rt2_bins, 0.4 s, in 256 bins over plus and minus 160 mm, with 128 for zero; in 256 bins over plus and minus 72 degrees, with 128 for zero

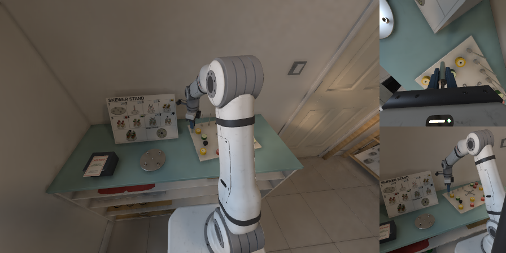R 574 74 137, 0 -1 -100, 91 -42 0, 15. Base. Camera 5 143 671, 72 -6 -69, -9 -100 0

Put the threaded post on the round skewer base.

0 94 189 128 128 128 156 254 128 128 128
